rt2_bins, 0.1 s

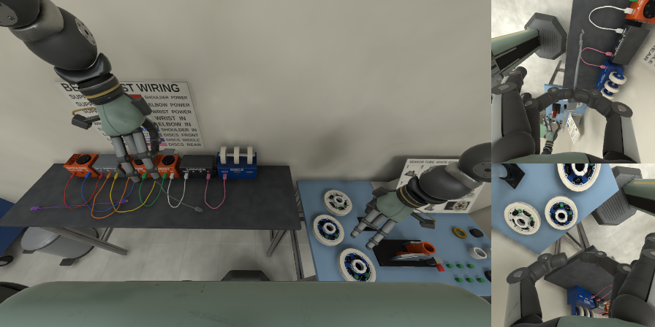R 338 -402 164, 5 17 -98, -81 59 6, 15, tips 0 -17 129, 23 103 129, 0 16 131, -23 99 133. L 405 225 403, -4 -18 -98, 100 8 -6, 0, tips 0 9 130, 23 -77 145, 0 -6 132, -23 -78 145. Base. Head 0 51. Camera 128 1 704, 63 0 -78, 0 -100 0

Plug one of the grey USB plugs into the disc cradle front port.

0 128 128 128 128 128 128 223 128 128 128 128 128 128 128 128 128 128 128 128 130 119 111 127 128 133 255 128 127 128 128 128 128 128 130 127 128 128 128 128 128 128 128 128
